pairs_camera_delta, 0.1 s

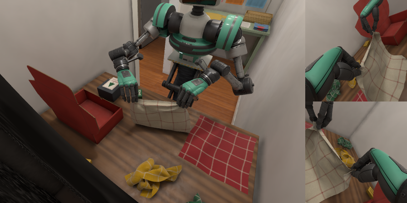R -82 -10 695, 12 90 42, 40 34 -85, 0, tips 14 41 124, 22 52 126, 4 49 124, -13 47 122, -28 49 109. L 124 4 689, -36 78 52, 80 -3 60, 0, tips 14 -39 125, 22 -51 126, 4 -50 127, -12 -47 122, -28 -49 109. Base. Camera 694, 4 -71 -70

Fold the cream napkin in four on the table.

R: position x=-2 y=+21 z=-5 rotation rx=+0.2 ry=+1.9 rz=+2.4 thumb thumb_x=+2 thumb_y=+10 thumb_z=-3 index index_x=-1 index_y=-8 index_z=-3 middle middle_x=+0 middle_y=-1 middle_z=+0 ring ring_x=+0 ring_y=+1 ring_z=+0 little little_x=+0 little_y=+0 little_z=+0 | L: position x=-1 y=+20 z=-4 rotation rx=+0.2 ry=-0.2 rz=-1.2 grip=+1 thumb thumb_x=+2 thumb_y=-14 thumb_z=-4 index index_x=-1 index_y=+9 index_z=-3 middle middle_x=+0 middle_y=+4 middle_z=-2 ring ring_x=+0 ring_y=+0 ring_z=+0
